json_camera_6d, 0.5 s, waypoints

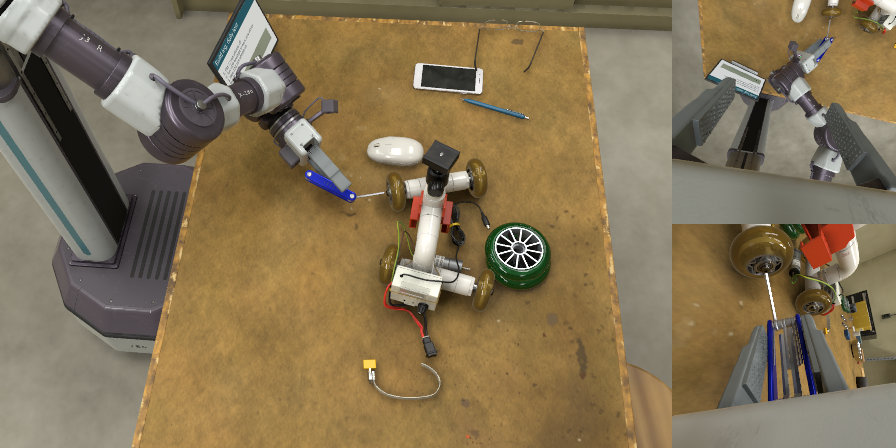R 18 -59 1245, 67 74 -3, 6 -9 -99, 36. L -34 -409 941, 2 50 86, -9 86 -50, 104. Camera 1896, -2 -50 -86
{"right": {"position": [0.018, -0.059, 1.245], "rotation": [0.736, -0.668, 0.107, 0.059, -0.093, -0.994], "gripper": 0.036}, "left": {"position": [-0.034, -0.409, 0.941], "rotation": [0.996, 0.063, -0.062, -0.085, 0.863, -0.499], "gripper": 0.104}}

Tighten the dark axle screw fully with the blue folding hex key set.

{"right": {"position": [0.023, -0.059, 1.245], "rotation": [0.737, -0.667, 0.109, 0.060, -0.096, -0.994], "gripper": 0.000}, "left": {"position": [-0.035, -0.409, 0.941], "rotation": [0.996, 0.062, -0.063, -0.085, 0.862, -0.500], "gripper": 0.104}}
